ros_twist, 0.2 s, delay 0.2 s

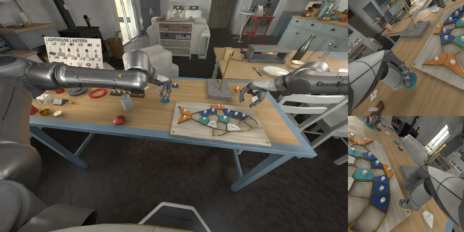R 652 -307 61, 7 5 -100, 73 67 9, 35, tips 14 25 134, 25 76 135, 7 76 135, -11 43 71. L 628 120 69, 2 0 -100, -85 52 -2, 3, tips 17 -38 134, 25 -58 136, 7 -58 136, -11 -47 60. Base. Head 7 45. Camera 135 10 441, 69 9 -71, 13 -99 0

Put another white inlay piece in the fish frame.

right_twist: {linear: {x: 0.160, y: -0.162, z: -0.001}, angular: {x: -0.01, y: 0.02, z: 0.12}}
right_gripper: {position: 0.035}
right_thumb: {thumb_x: 0.000, thumb_y: 0.000, thumb_z: 0.000}
right_index: {index_x: 0.000, index_y: 0.000, index_z: 0.000}
right_middle: {middle_x: 0.000, middle_y: 0.000, middle_z: 0.000}
right_ring: {ring_x: 0.000, ring_y: 0.000, ring_z: 0.000}
left_twist: {linear: {x: -0.061, y: -0.272, z: -0.002}, angular: {x: 0.03, y: 0.08, z: -0.68}}
left_gripper: {position: 0.000}
left_thumb: {thumb_x: 0.000, thumb_y: -0.008, thumb_z: -0.002}
left_index: {index_x: 0.001, index_y: 0.007, index_z: -0.001}
left_middle: {middle_x: 0.001, middle_y: 0.005, middle_z: -0.001}
left_ring: {ring_x: 0.000, ring_y: 0.000, ring_z: 0.000}
cmd_vel: {linear: {x: 0.000, y: 0.000}, angular: {z: 0.00}}
head: {pan: 0.00, tilt: 0.00}
